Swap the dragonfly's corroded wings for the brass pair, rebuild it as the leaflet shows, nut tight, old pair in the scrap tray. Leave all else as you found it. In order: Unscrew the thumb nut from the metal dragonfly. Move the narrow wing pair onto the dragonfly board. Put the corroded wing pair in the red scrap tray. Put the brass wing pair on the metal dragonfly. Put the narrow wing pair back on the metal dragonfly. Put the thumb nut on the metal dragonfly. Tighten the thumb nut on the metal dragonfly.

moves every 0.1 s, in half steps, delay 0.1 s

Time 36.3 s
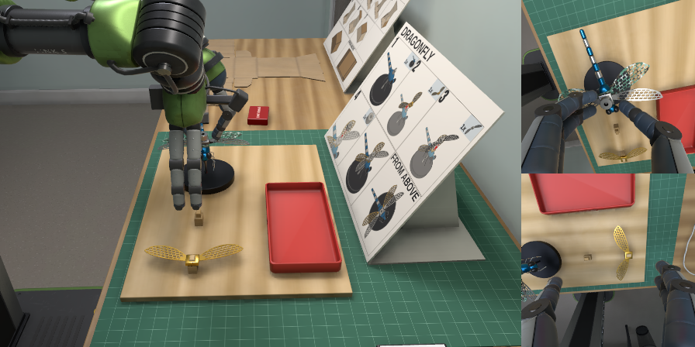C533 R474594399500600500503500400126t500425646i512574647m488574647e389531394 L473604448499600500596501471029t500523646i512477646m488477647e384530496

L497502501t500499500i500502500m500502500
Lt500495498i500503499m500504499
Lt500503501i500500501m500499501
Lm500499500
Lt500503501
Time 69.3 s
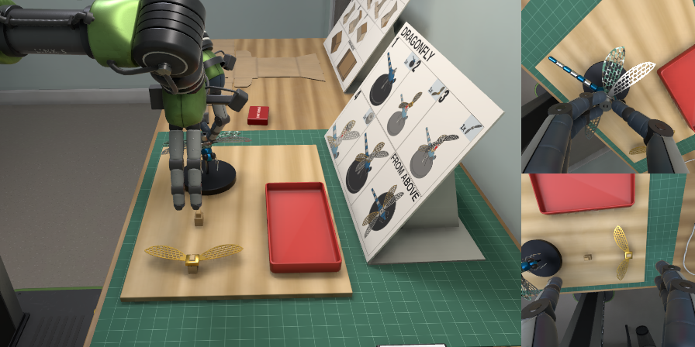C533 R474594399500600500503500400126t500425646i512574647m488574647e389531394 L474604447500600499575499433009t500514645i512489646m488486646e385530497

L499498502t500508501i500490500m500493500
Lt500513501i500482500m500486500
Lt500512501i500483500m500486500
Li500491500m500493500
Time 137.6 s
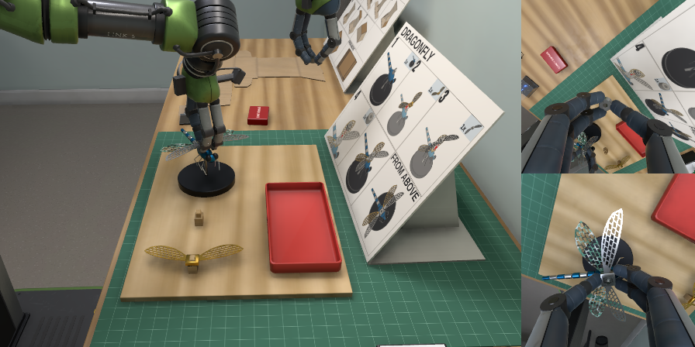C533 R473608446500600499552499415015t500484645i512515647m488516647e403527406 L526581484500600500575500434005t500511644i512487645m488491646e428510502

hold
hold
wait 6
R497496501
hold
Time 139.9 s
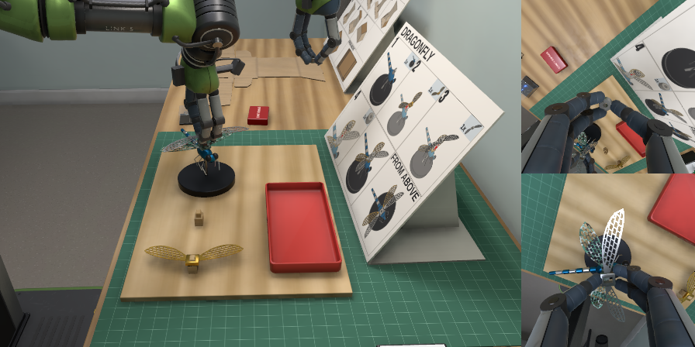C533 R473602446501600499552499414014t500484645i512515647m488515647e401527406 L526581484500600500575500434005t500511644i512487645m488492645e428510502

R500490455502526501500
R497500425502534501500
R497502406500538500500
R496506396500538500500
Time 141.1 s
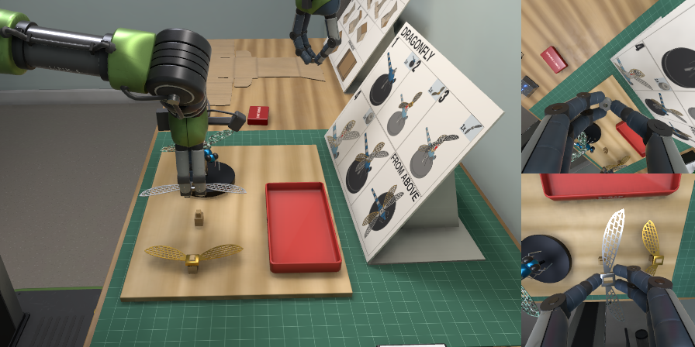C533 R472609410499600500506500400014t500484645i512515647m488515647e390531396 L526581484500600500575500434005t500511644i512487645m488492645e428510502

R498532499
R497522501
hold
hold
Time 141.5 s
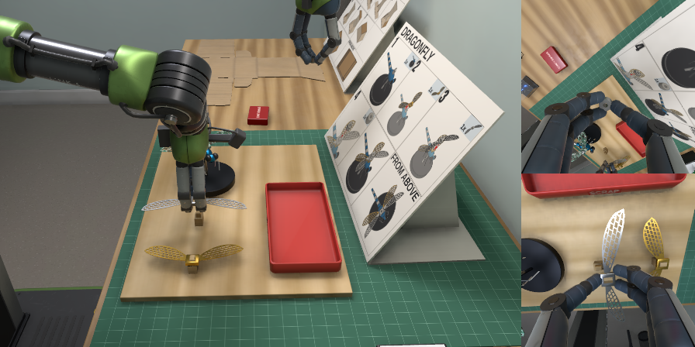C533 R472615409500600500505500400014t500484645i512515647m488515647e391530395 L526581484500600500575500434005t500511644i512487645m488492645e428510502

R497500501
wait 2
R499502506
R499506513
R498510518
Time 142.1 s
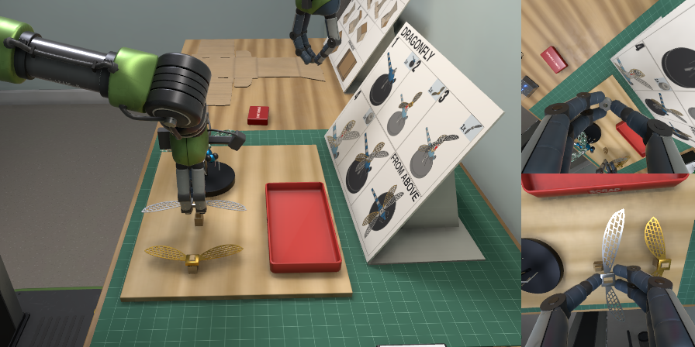C533 R472615410500600500505500400014t500484645i512515647m488515647e391530395 L526581484500600500575500434005t500511644i512487645m488492645e428510502

R499514521
R500516519
R499518516
R499518509
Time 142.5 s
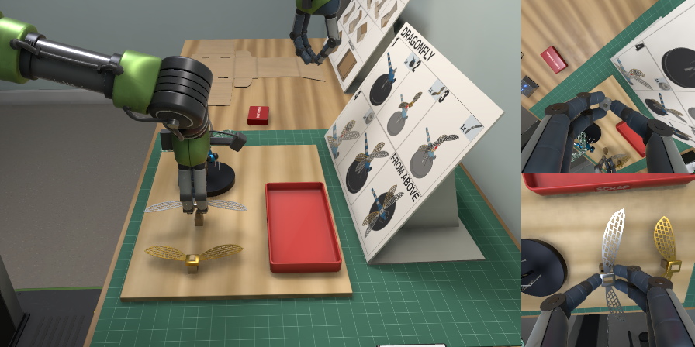C533 R472618413500600500505500400014t500484645i512515647m488515647e393530396 L526581484500600500575500434005t500511644i512487645m488492645e428510502

R498518503
R499514502
R497510501
hold
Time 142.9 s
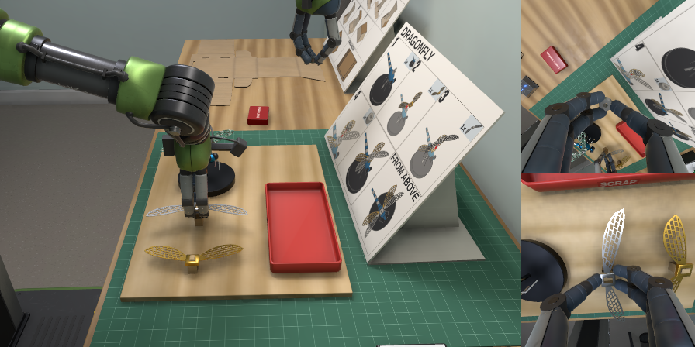C533 R472621414500600500505500400014t500484645i512515647m488515647e394530396 L526581484500600500575500434005t500511644i512487645m488492645e428510502

R497502501
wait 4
R498500499
hold
R498502499
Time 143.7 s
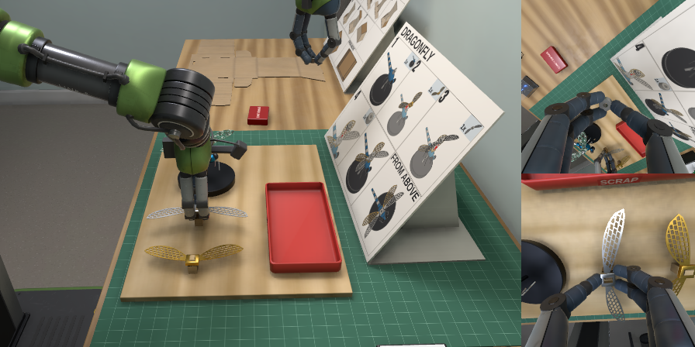C533 R472622414500600500505500400014t500484645i512515647m488515647e395530396 L526581484500600500575500434005t500511644i512487645m488492645e428510502

R497502501
R497504501
R500504500
hold
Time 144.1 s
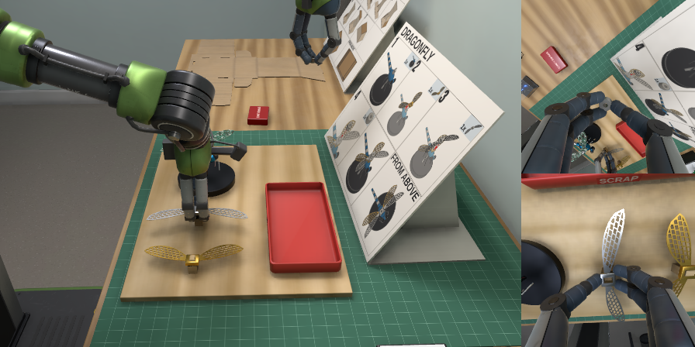C533 R472623414500600500505500400014t500484645i512515647m488515647e395529396 L526581484500600500575500434005t500511644i512487645m488492645e428510502

R500502500
Rt500510497i500491497m500491497
Rt500508497i500492497m500492497
hold
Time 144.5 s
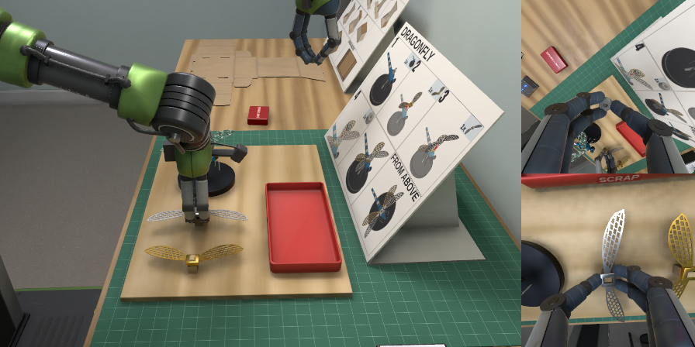C533 R473624414500600500505500400014t500484645i512515647m488515647e396529396 L526581484500600500575500434005t500511644i512487645m488492645e428510502

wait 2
R500500500
R500502500
R500504500
hold
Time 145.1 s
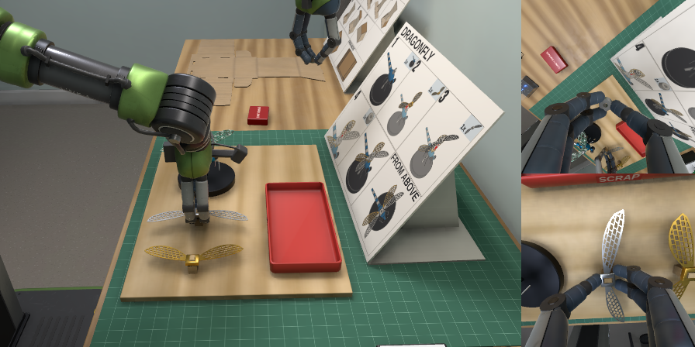C533 R473624414500600500505500400015t500483645i512515646m488515646e396529396 L526581484500600500575500434005t500511644i512487645m488492645e428510502

R499502502
Rt500510496
Rt500511496i500491497m500491497
Rt500512495i500490496m500489496
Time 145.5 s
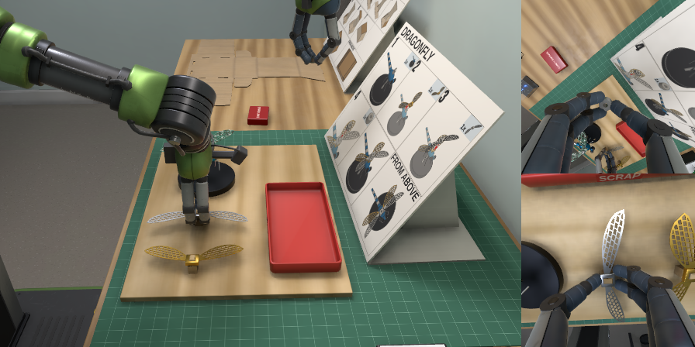C533 R473624414500600500505500400014t500484645i512515646m488515646e396529396 L526581484500600500575500434005t500511644i512487645m488492645e428510502

hold
hold
Rt500506498i500495498m500495498
Rt500499500i500499500m500499500
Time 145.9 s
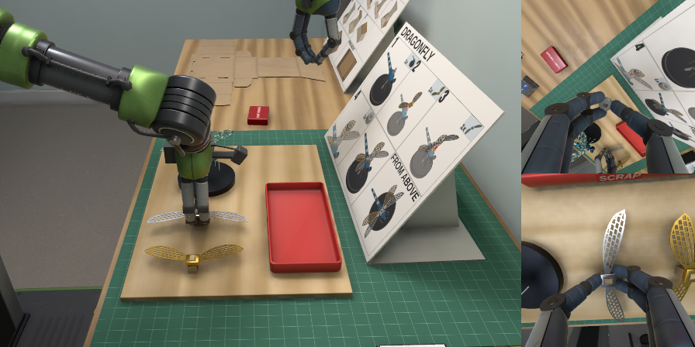C533 R473624414500600500505500400014t500484645i512515646m488515646e396529396 L526581484500600500575500434005t500511644i512487645m488492645e428510502

Rt500498500i500501500m500501500
Rt500497500i500503500m500503500
Rt500497500i500504500m500504500
Rt500494500i500507500m500507500
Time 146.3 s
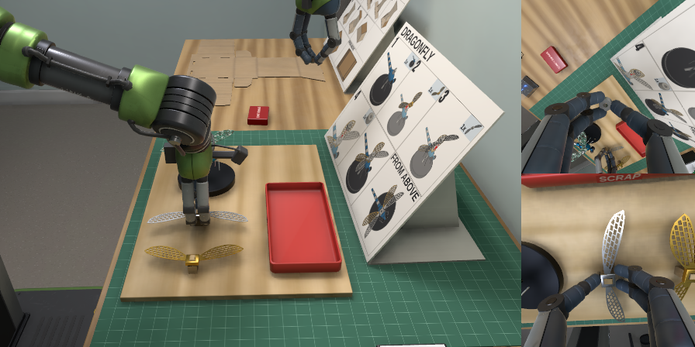C533 R473624414500600500505500400019t500481645i512518647m488518647e397529396 L526581484500600500575500434005t500511644i512487645m488492645e428510502

hold
hold
Rt500498501
hold
hold
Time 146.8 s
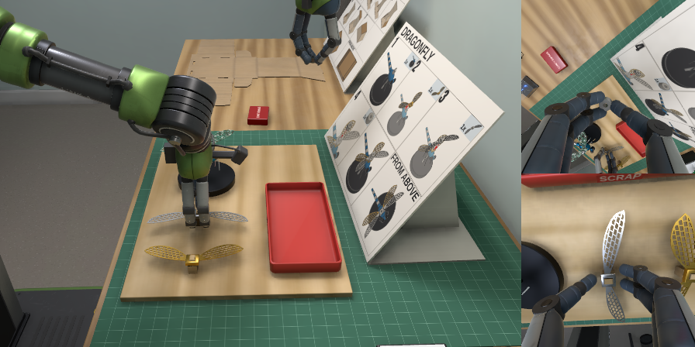C533 R473624414500600500505500400032t500475646i512524647m488524647e397529396 L526581484500600500575500434005t500511644i512487645m488492645e428510502

hold
R498494499
R498486499
R498474499
R497462501
R496462502
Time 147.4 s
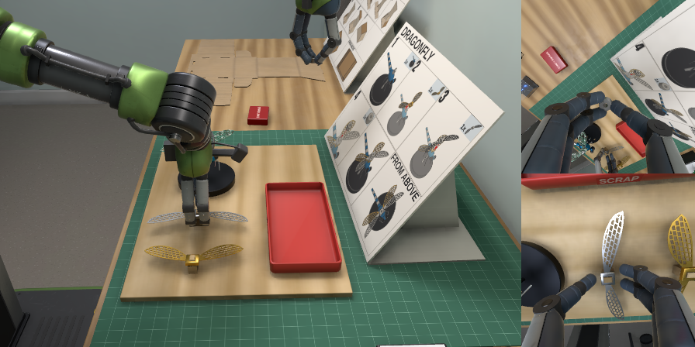C533 R473623414500600500505500400032t500475646i512524647m488524647e396529396 L526581484500600500575500434005t500511644i512487645m488492645e428510502

hold
R497488501
hold
hold
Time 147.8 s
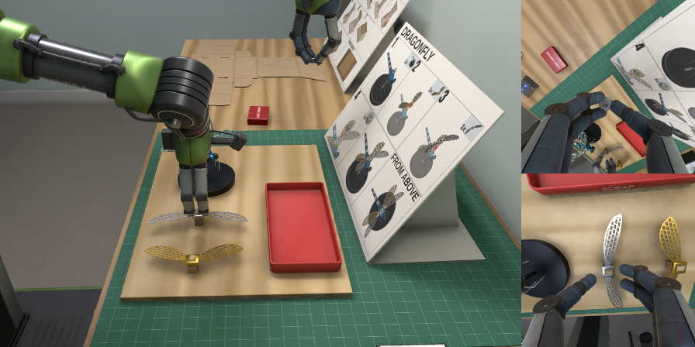C533 R473618414500600500505500400032t500475646i512524647m488524647e393530396 L526581484500600500575500434005t500511644i512487645m488492645e428510502

R499486502500498500500
R499472502
R500458504500496500500
R497452508500494500500
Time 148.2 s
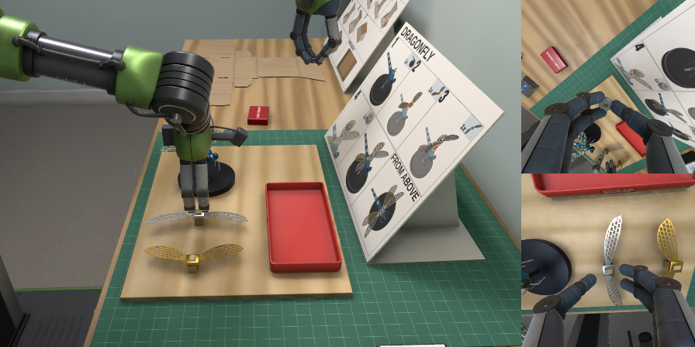C533 R473616414500600500505500400032t500475646i512524647m488524647e392530396 L526581484500600500575500434005t500511644i512487645m488492645e428510502

R499450513499492502500
R499448521499488502500
R499448535500482500500
R500450549500476500500
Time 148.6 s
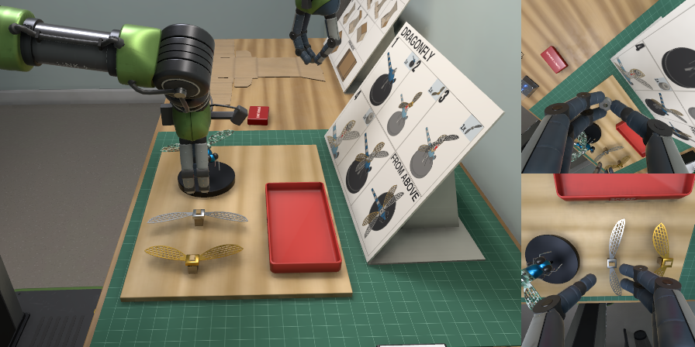C533 R473607416500600499511500401032t500475646i512524647m488524647e391530397 L526581484500600500575500434005t500511644i512487645m488492645e428510502

R498458564500472500500
R498466576500468500500
R497480585502468501500
R499490589502466501500
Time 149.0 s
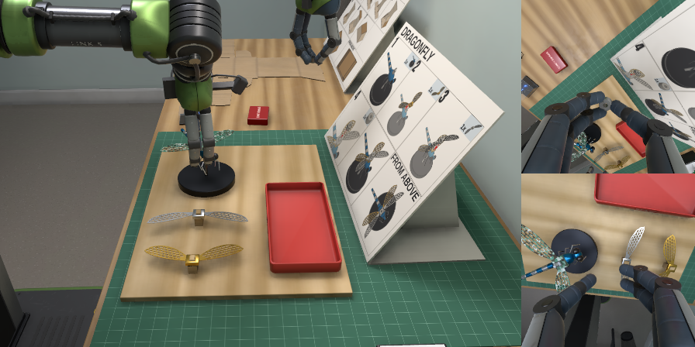C533 R473601427500600499527499404032t500475646i512524647m488524647e392530399 L526581484500600500575500434005t500511644i512487645m488492645e428510502

R500498587502468501500
R499502582500468500500
R499502566500472500500
R497502543500476500500
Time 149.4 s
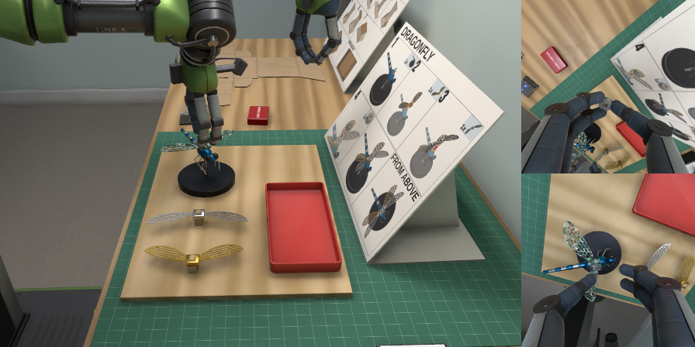C533 R473600442500600499545499411032t500475646i512524647m488524647e398528403 L526581484500600500575500434005t500511644i512487645m488492645e428510502

R498508522502484501500
R497516508
hold
hold
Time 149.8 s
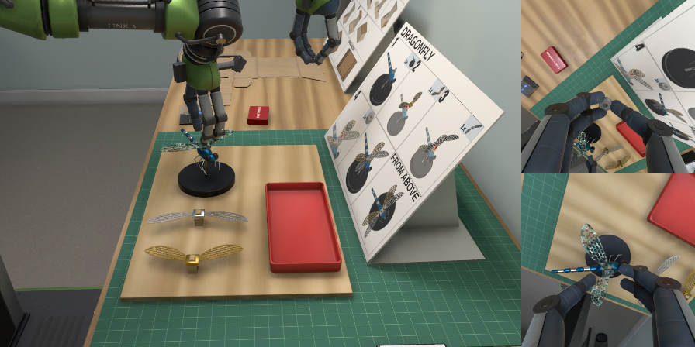C533 R473602446499600500553500415032t500475646i512524647m488524647e402527406 L526581484500600500575500434005t500511644i512487645m488492645e428510502

R498502499
hold
hold
R497498501 Lt500484492i500516493
hold
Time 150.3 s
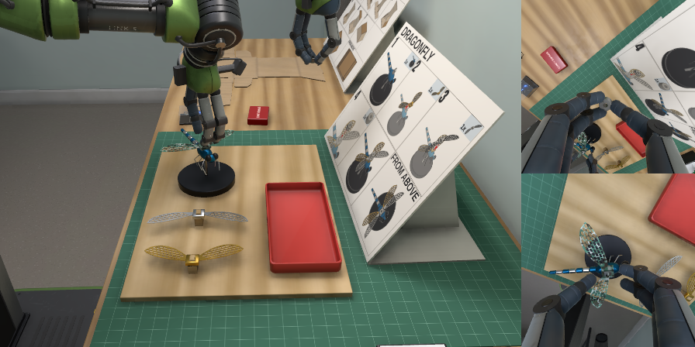C533 R473603446499600500553500415032t500475646i512524647m488524647e402527406 L526581484500600500575500434005t500511644i512487645m488492645e428510502

hold
R497498501
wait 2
R496502500t500503499i500498499m500498499
R496508500t500507498i500495499m500494499
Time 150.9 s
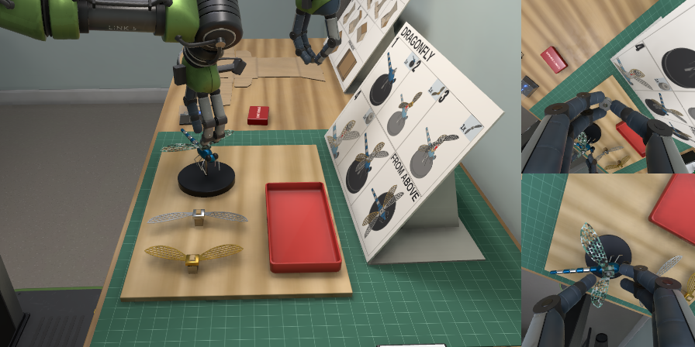C533 R473603446499600500553500415032t500475646i512524647m488524647e402527406 L526581484500600500575500434005t500511644i512487646m488491645e428510502

R496514500t500503499i500498499m500498499
R497516498t500506498i500495499m500495499
R497518498t500498501i500501501m500501501
R498518499
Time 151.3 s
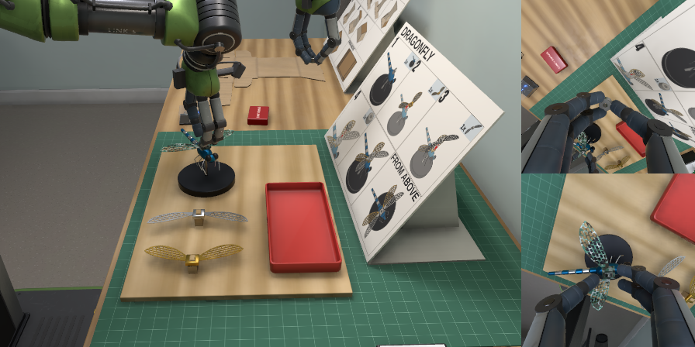C533 R473605446499600500553500415023t500480644i512520646m488520646e402527406 L526581484500600500575500434005t500511644i512487646m488491645e428510502

R498516499
R498512499m500501500
hold
R497502501
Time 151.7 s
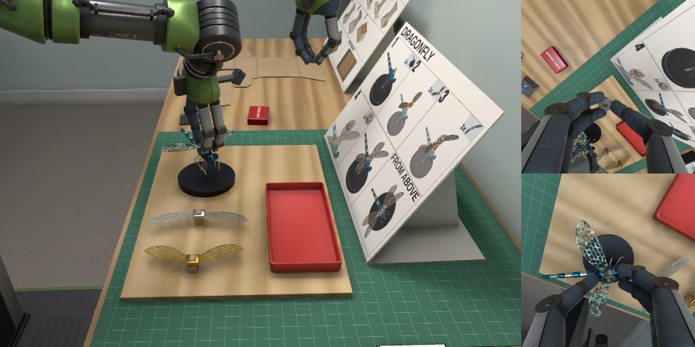C533 R473608446499600500553500415026t500478645i512522647m488521647e403526406 L526581484500600500575500434005t500511644i512487646m488491645e428510502

hold
hold
R500500500
R502502501
hold
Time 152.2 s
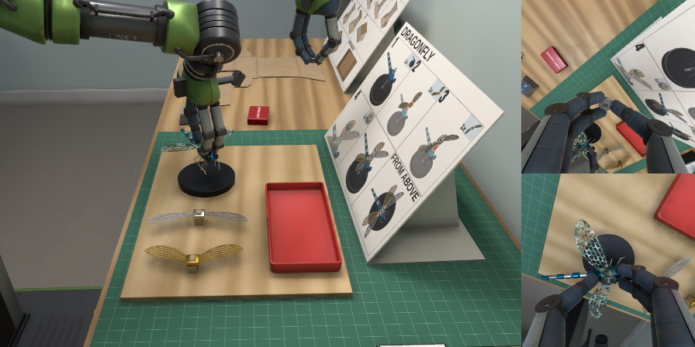C533 R473608446499600500553500415027t500478645i512522647m488522647e403526407 L526581484500600500575500434005t500511644i512487646m488491645e428510502

Rt500499500
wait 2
Rt500504500i500495500m500495500
hold
Ri500494500m500495500
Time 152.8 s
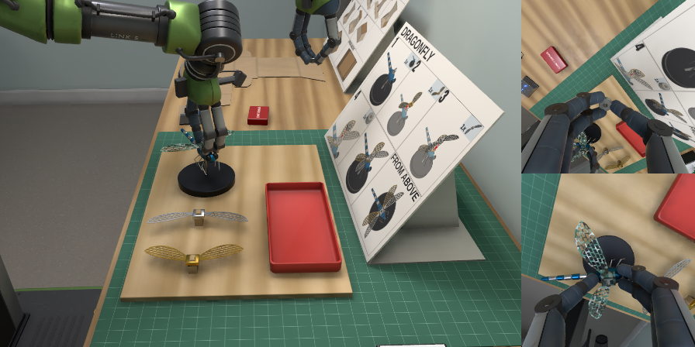C533 R473609446499600500553500415026t500478645i512521647m488521647e404526407 L526581484500600500575500434005t500511644i512487646m488491645e428510502

Rt500499500i500494500m500500499
Ri500494500
Rt500502499i500498499m500497499
Rt500507498i500495497m500494499
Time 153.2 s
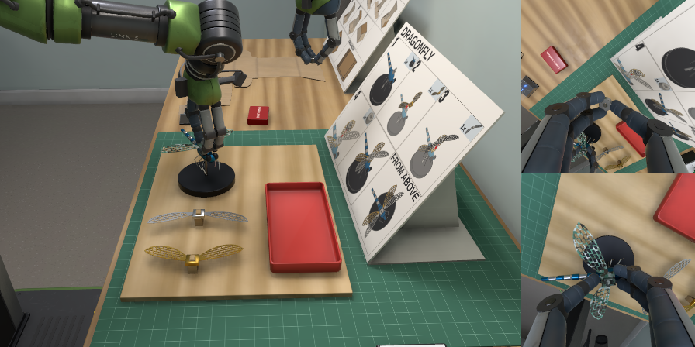C533 R473609446499600500553500415021t500479645i512515647m488519646e404526407 L526581484500600500575500434005t500511644i512487646m488491645e428510502

Rt500508498i500495497
Rt500505499i500496498m500495499
hold
hold
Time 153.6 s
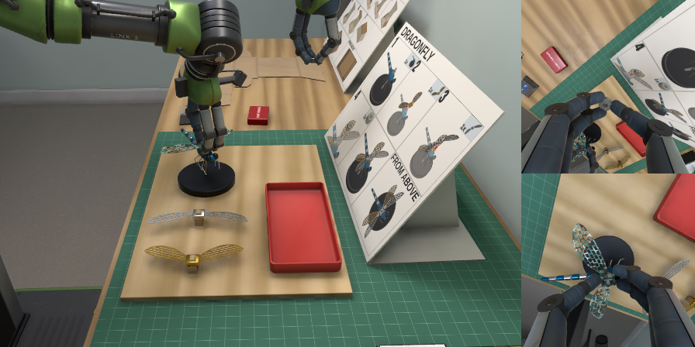C533 R473608446499600500552500415018t500482645i512515646m488519646e404526407 L526581484500600500575500434005t500511644i512487646m488491645e428510502

Ri500496499
R496500500
R496498500
R496496500
R494496501
R494496501
Rt500504499i500494498m500496499
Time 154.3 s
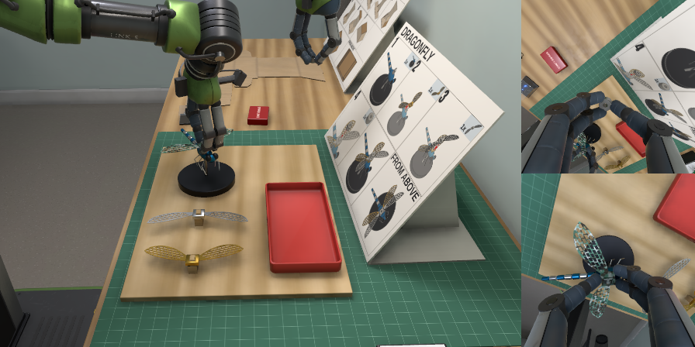C533 R473608446499600500552500415016t500483645i512515647m488517646e404526407 L526581484500600500575500434005t500511644i512487646m488491645e428510502

Rt500505498i500493497
Rt500506498i500492497m500494498
Rt500507498i500491497
Ri500490497m500493498
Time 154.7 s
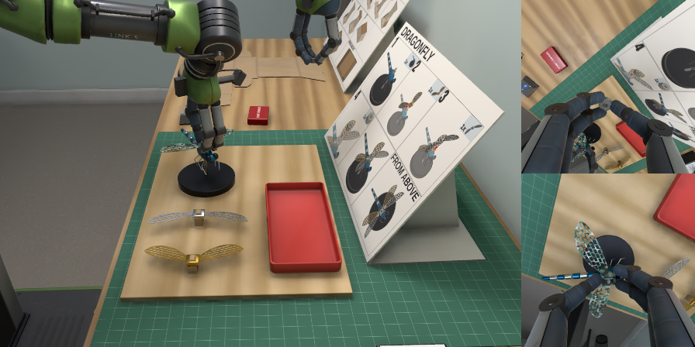C533 R473608446499600500552500415016t500483644i512516647m488517646e403526407 L526581484500600500575500434005t500511644i512487646m488491645e428510502

Rt500508497i500489496m500492497
Rt500509497
Rt500510496i500488495m500491497
R496496500
hold
R496494500
R496492500
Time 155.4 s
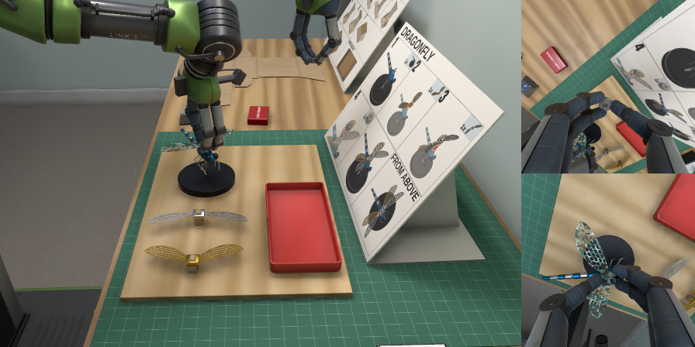C533 R473608446499600500553500415014t500484644i512515647m488516646e403526407 L526581484500600500575500434005t500511644i512487646m488491645e428510502

R497490498
R497490498
R496492500
R496494500
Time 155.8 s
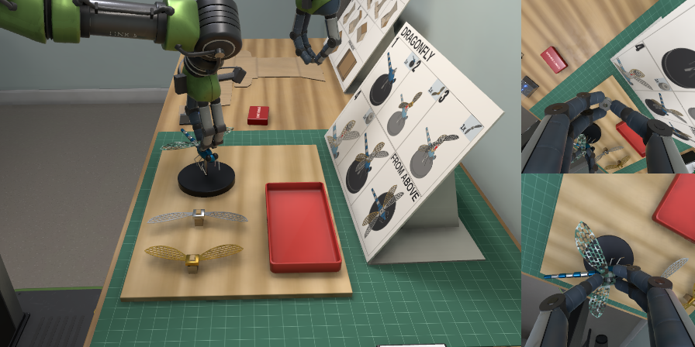C533 R473607446499600500553500415014t500484644i512515646m488516646e403526406 L526581484500600500575500434005t500511644i512487646m488491645e428510502

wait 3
R498496499
R498494499
R498490499
R496488500
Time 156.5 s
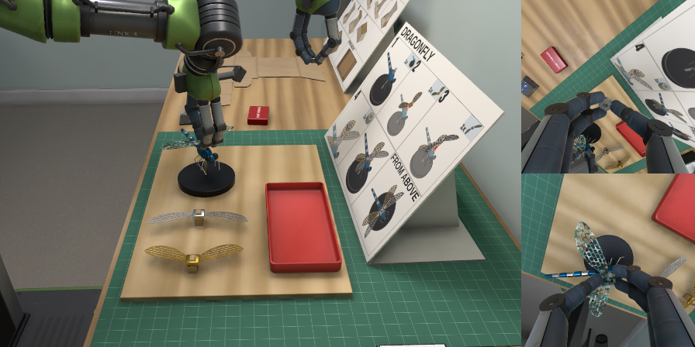C533 R473606446499600500553500415014t500484644i512515646m488516646e403526406 L526581484500600500575500434005t500511644i512487646m488491645e428510502

R496488500t500506498i500492497m500495499
R496488500
R498486499
R498482499
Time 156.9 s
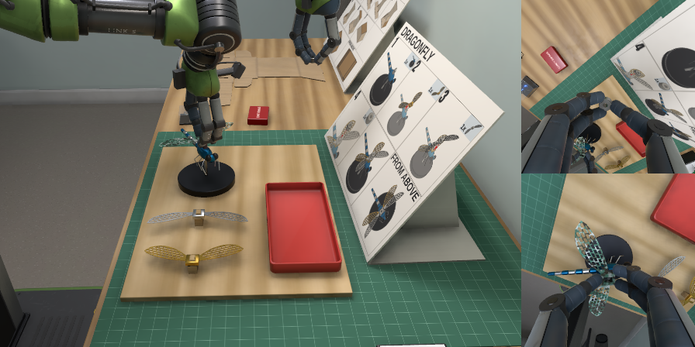C533 R473604446499600500552500415015t500483644i512515646m488516646e402527406 L526581484500600500575500434005t500511644i512487646m488491645e428510502

R498480499
R498480499
R498480499
hold
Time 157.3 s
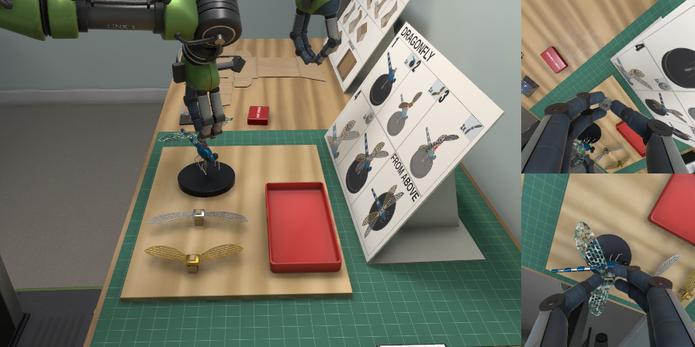C533 R473601446499600500553500415015t500483644i512515646m488516646e402527406 L526581484500600500575500434005t500511644i512487646m488491645e428510502

hold
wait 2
R504496498501506498500
R509496494501512498500
R514496490500518500500
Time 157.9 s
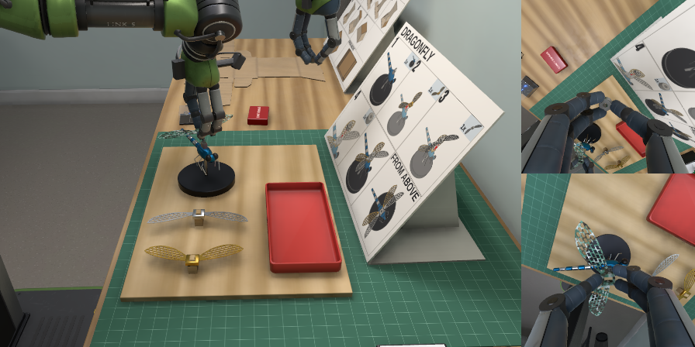C533 R473600446499600500552500415015t500483644i512515646m488516646e401527406 L526581484500600500575500434005t500511644i512487646m488491645e428510502

R516498486500522500500
R518498483498524499500
R519496481498526499500
R522496480499530497500
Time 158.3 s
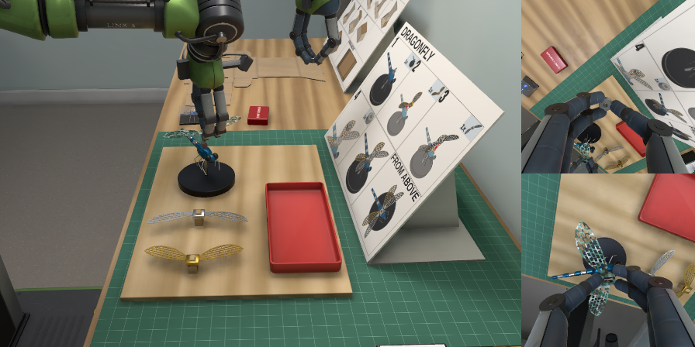C533 R476600444499600500542500409015t500483644i512515646m488516646e402527405 L526581484500600500575500434005t500511644i512487646m488491645e428510502

R523498479501532498500
R524498477501534498500
R526498476500536500500
R527496475500538500500
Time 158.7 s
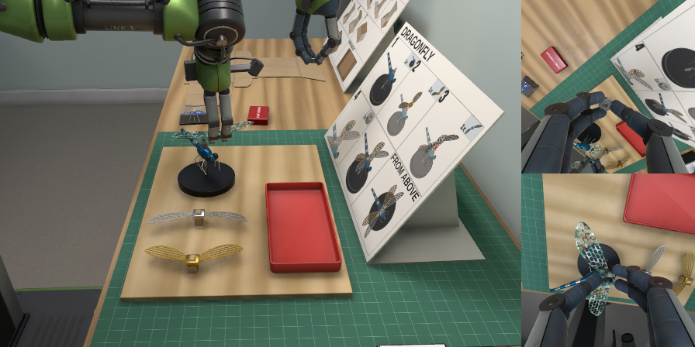C533 R480600440500600500525500403015t500483644i512515646m488516646e401527404 L526581484500600500575500434005t500511644i512487646m488491645e428510502

R529496473501540498500
R530496471499542497500
R530498471499542497500
R531498472498542499500
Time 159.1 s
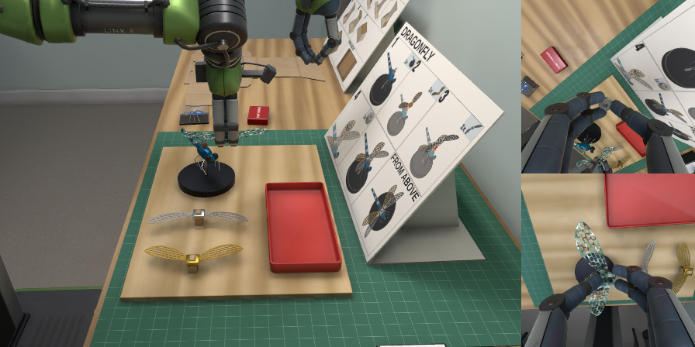C533 R485600436500600500502500400015t500483644i512515646m488516646e401527402 L526581484500600500575500434005t500511644i512487646m488491645e428510502

R532498471500544500500
R534498467501546498500
R533500466501546498500
R534502464499546497500
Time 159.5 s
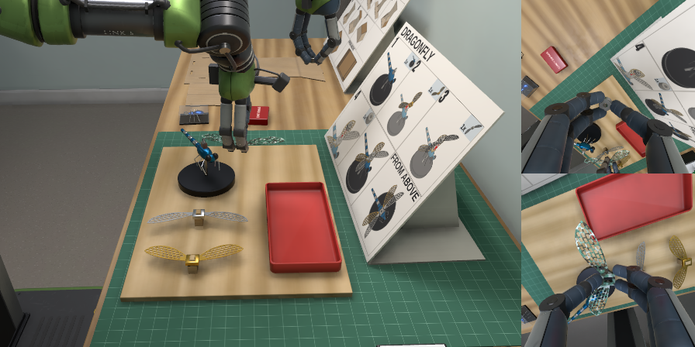C533 R491599431500600500477500403015t500483644i512515646m488516646e402527401 L526581484500600500575500434005t500511644i512487646m488491645e428510502

R535504466500546500500
R538506465500546500500
R541508464500546500500
R540510461499546497500
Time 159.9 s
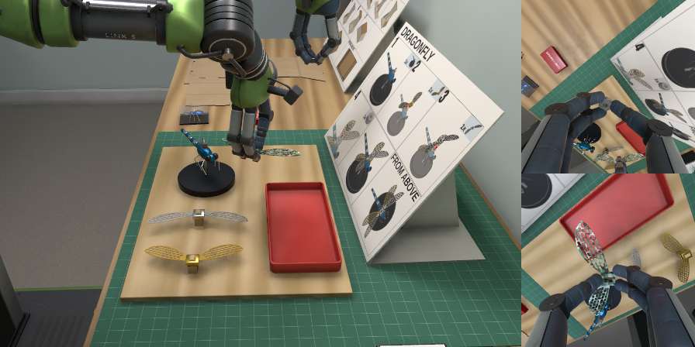C533 R497600425500600500451500413015t500483644i512515646m488516646e404526400 L526581484500600500575500434005t500511644i512487646m488491645e428510502

R539510463499546497500
R535514466499544497500t500508497i500491497m500494498
R534514467500544500500t500509497i500490497m500493498
R533516469500542500500t500506498i500492497m500495498
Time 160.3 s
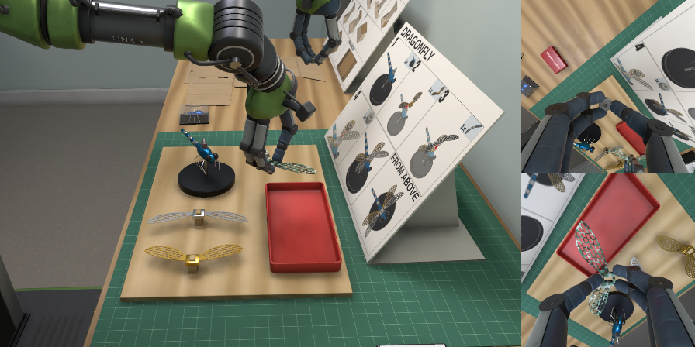C533 R504603419500600500430500429015t500483644i512515646m488516646e408525399 L526581484500600500575500434005t500511644i512487646m488491645e428510502

R531518472500542500500t500508497i500491497m500494498
R528520477499540497500t500509497m500493498
R524520480499538497500t500511496i500490496m500493497
R518520483498534499500
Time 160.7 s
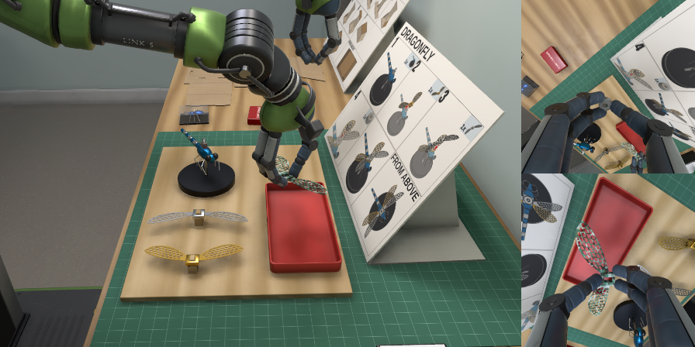C533 R510606414500600500415500448014t500483644i512514646m488515646e413523399 L526581484500600500575500434005t500511644i512487646m488491645e428510502

R514520485498530499500t500505498i500496499m500494498
R510524487500526500500t500501500i500498500m500497500
R510526487500522500500t500494504i500504503m500503503
R511528490500520500500t500496504i500501503m500501503
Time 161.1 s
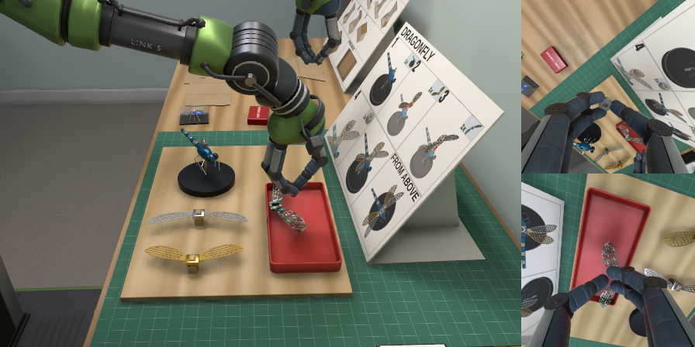C533 R513610411500600500406500465000t500492641i512506644m488509644e416521400 L526581484500600500575500434005t500511644i512487646m488491645e428510502

R510528492500516500500t500498503m500499502
R508524495498514499500t500502501i500497501m500496500
R504520498498512499500t500504500i500496500m500495500e539470505
R498514499t500505500m500495500
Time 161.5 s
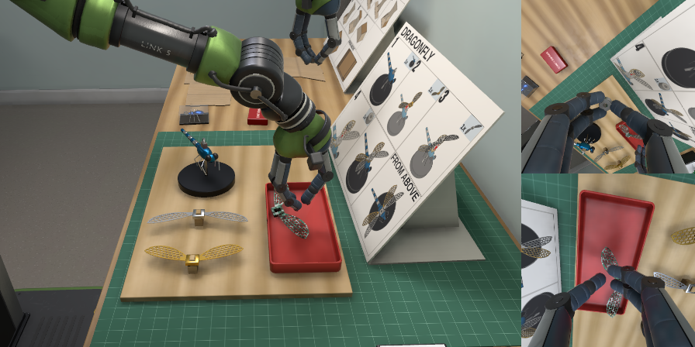C533 R515615410500600500403500475002t500489645i512508647m488509647e422517400 L526581484500600500575500434005t500511644i512487646m488491645e428510502

Rt500504500
R496500500501502498500t500503499i500497499m500498499
Rt500507496i500493497m500494497
Rt500511494i500490495m500491495
